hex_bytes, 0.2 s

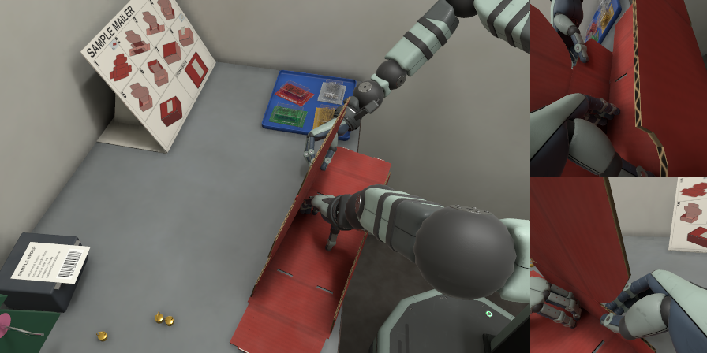R 132 676 662, -10 57 -82, -99 0 12, 3, tips 14 31 104, 17 47 105, 4 46 106, -11 44 103. L 129 731 531, -20 98 -4, 27 2 -96, 81, tips 13 8 103, 17 -85 105, 4 -90 106, -11 -90 102. Base. Camera 1504, 1 73 68, 100 -2 0

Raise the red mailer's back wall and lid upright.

8058197ED79F81E87DEED7FF7CC7F680183F7F880082F8037FC856805800800800800800800270800800800800800800800800800800800800800800800
